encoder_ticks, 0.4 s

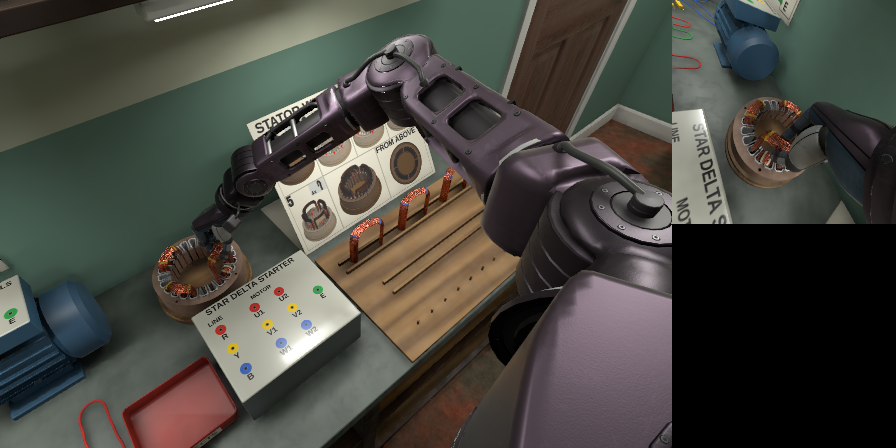R joints 89 51 -121 84 82 -23 34, 566 -233 120, -8 17 -98, 98 19 -5, 0, tips 13 29 104, 14 45 105, 5 37 58, -8 34 51, -18 34 46. Torso joints 741. Base. Camera 161 58 674, 32 -59 -74, -90 -43 -4
3064,2627,666,3005,2985,1783,2430,0,13,29,104,14,45,105,5,37,58,-8,34,51,-18,34,46,741,0,0,2048

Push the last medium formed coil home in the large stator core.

3053,2626,668,2998,2987,1793,2425,0,13,31,103,14,42,104,5,37,58,-8,34,51,-18,34,46,741,0,0,2048
